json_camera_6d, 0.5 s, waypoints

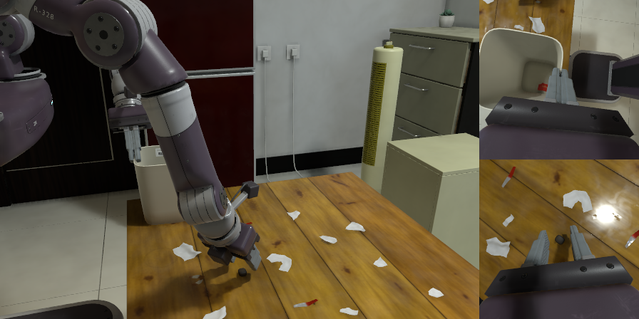R 8 194 796, 29 58 76, 86 18 -47, 40. L -252 -7 974, 17 96 -21, -98 14 -15, 3. Camera 1092, -2 -93 -37
{"right": {"position": [0.008, 0.194, 0.796], "rotation": [0.411, -0.796, 0.444, 0.864, 0.184, -0.469], "gripper": 0.040}, "left": {"position": [-0.252, -0.007, 0.974], "rotation": [0.120, -0.230, -0.966, -0.978, 0.140, -0.155], "gripper": 0.003}}

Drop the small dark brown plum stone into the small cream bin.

{"right": {"position": [0.009, 0.212, 0.804], "rotation": [0.410, -0.797, 0.444, 0.862, 0.180, -0.473], "gripper": 0.040}, "left": {"position": [-0.252, -0.006, 0.974], "rotation": [0.118, -0.230, -0.966, -0.978, 0.142, -0.154], "gripper": 0.000}}
